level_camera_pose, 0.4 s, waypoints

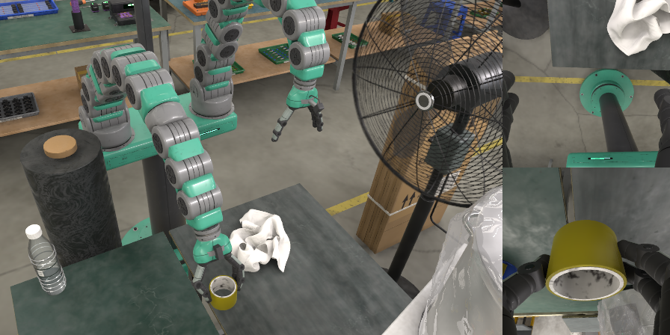R -21 884 607, 25 89 -37, 84 0 54, 56, tips 0 -38 145, 12 35 146, -12 35 146. L 173 689 1020, 0 100 0, -87 0 -48, 126, tips 0 75 145, 12 -74 147, -12 -74 147. Camera 989, 4 63 77, 100 -6 0
R495721402525589463584500554056t500500500i500500500m500500500 L543672505500600500413500452126t500500500i500500500m500500500

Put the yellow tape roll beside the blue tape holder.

R456728396517590459592500539041t500522495i500482496m500481496
